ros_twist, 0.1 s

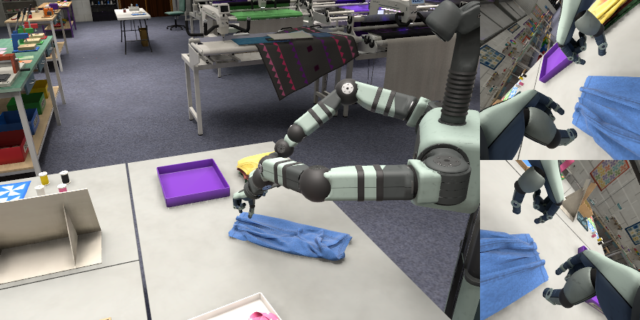R 640 -75 109, 0 0 -100, 92 40 0, 18, tips 13 18 105, 13 61 106, 6 37 62, -8 34 56. L 639 63 110, 0 0 -100, -91 41 0, 19, tips 12 -17 105, 13 -61 105, 6 -37 62, -8 -34 56. Base. Camera 214 1183 893, 33 -84 -44, -94 -35 -3

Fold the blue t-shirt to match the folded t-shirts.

right_twist: {linear: {x: 0.119, y: 0.023, z: -0.070}, angular: {x: 0.00, y: 0.00, z: -0.03}}
right_gripper: {position: 0.019}
right_thumb: {thumb_x: 0.000, thumb_y: 0.000, thumb_z: 0.000}
right_index: {index_x: 0.000, index_y: 0.000, index_z: 0.000}
right_middle: {middle_x: 0.000, middle_y: 0.000, middle_z: 0.000}
right_ring: {ring_x: 0.000, ring_y: 0.000, ring_z: 0.000}
left_twist: {linear: {x: 0.100, y: -0.013, z: -0.081}, angular: {x: 0.00, y: 0.01, z: 0.12}}
left_gripper: {position: 0.019}
left_thumb: {thumb_x: 0.000, thumb_y: 0.000, thumb_z: 0.000}
left_index: {index_x: 0.000, index_y: 0.000, index_z: 0.000}
left_middle: {middle_x: 0.000, middle_y: 0.000, middle_z: 0.000}
left_ring: {ring_x: 0.000, ring_y: 0.000, ring_z: 0.000}
cmd_vel: {linear: {x: 0.000, y: 0.000}, angular: {z: 0.00}}
